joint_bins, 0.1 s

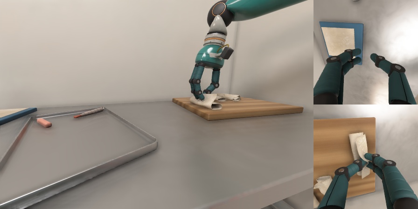R joints 123 87 -96 101 112 -74 -47, 517 -290 905, 2 17 -98, 10 98 17, 0, tips 0 -6 146, 12 5 147, -12 7 148. L joints 116 92 -79 113 97 -81 48, 507 308 935, 19 0 -98, -98 1 -19, 21, tips 0 20 145, 12 -19 146, -12 -18 147. Torso joints 381. Base. Head -18 12. Camera 184 -29 958, 93 -30 -21, -31 -95 0

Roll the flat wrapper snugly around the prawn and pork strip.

126 131 129 127 132 130 124 0 128 128 128 128 128 128 128 128 128 128 128 128 128 128 128 128 44 128 128 128 128 128 128 128 128 128 128 128 128 128 128 128
